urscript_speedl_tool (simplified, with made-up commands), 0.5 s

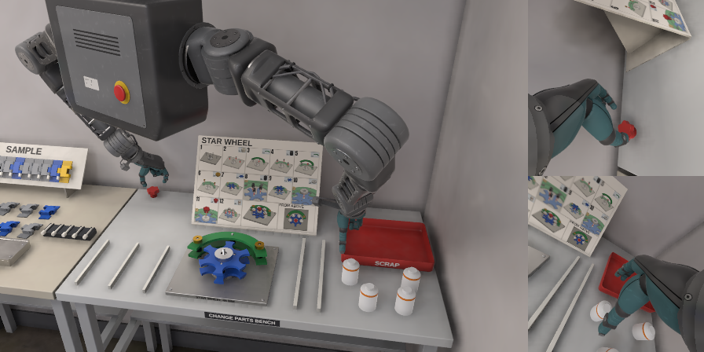R 217 719 991, 0 100 0, 30 0 96, 96, tips 15 -10 124, 24 103 125, 6 103 126, -10 40 66. L -400 799 1438, -12 96 27, -92 -1 -39, 36, tips 15 -12 125, 15 -82 126, 6 -44 74, -10 -40 66. Base. Camera 860, 0 48 88, 100 0 0

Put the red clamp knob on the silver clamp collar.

right: speedl(in_tool([0.000, 0.000, 0.000, 0.00, 0.00, 0.00]), a=5)
right: rq_move(0)
right: set_thumb([0.000, 0.000, 0.000])
right: set_index([0.000, 0.000, 0.000])
right: set_middle([0.000, 0.000, 0.000])
right: set_ring([0.000, 0.000, 0.000])
left: speedl(in_tool([-0.029, 0.006, 0.034, 0.00, -0.03, -0.02]), a=5)
left: rq_move(159)
left: set_thumb([0.000, 0.000, 0.000])
left: set_index([0.000, 0.000, 0.000])
left: set_middle([0.000, 0.000, 0.000])
left: set_ring([0.000, 0.000, 0.000])
set_base([0.000, 0.000, 0.000])
